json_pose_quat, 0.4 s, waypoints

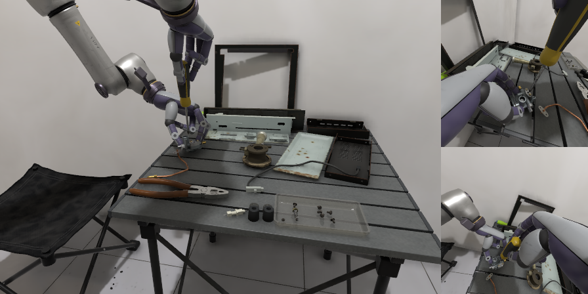R 568 26 199, 5 27 -96, 94 30 13, 15, tips 12 35 136, 24 69 138, 6 65 138, -11 28 71. L 602 62 23, -30 -55 -78, -88 48 0, 31, tips 17 -29 136, 24 -73 137, 6 -78 137, -11 -28 70. Camera 145 -487 320, 66 63 -40, 69 -72 -1
{"right": {"position": [0.568, 0.026, 0.199], "rotation": [0.059, -0.577, -0.805, -0.125], "gripper": 0.015, "thumb": [0.012, 0.035, 0.136], "index": [0.024, 0.069, 0.138], "middle": [0.006, 0.065, 0.138], "ring": [-0.011, 0.028, 0.071]}, "left": {"position": [0.602, 0.062, 0.023], "rotation": [0.285, 0.482, -0.811, 0.168], "gripper": 0.031, "thumb": [0.017, -0.029, 0.136], "index": [0.024, -0.073, 0.137], "middle": [0.006, -0.078, 0.137], "ring": [-0.011, -0.028, 0.070]}}

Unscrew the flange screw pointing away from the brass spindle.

{"right": {"position": [0.569, 0.027, 0.199], "rotation": [0.046, -0.803, -0.574, -0.150], "gripper": 0.000, "thumb": [0.016, 0.051, 0.131], "index": [0.023, 0.054, 0.133], "middle": [0.005, 0.062, 0.136], "ring": [-0.011, 0.027, 0.071]}, "left": {"position": [0.600, 0.061, 0.018], "rotation": [0.285, 0.482, -0.812, 0.166], "gripper": 0.015, "thumb": [0.013, -0.050, 0.130], "index": [0.025, -0.069, 0.136], "middle": [0.004, -0.061, 0.131], "ring": [-0.011, -0.028, 0.071]}}
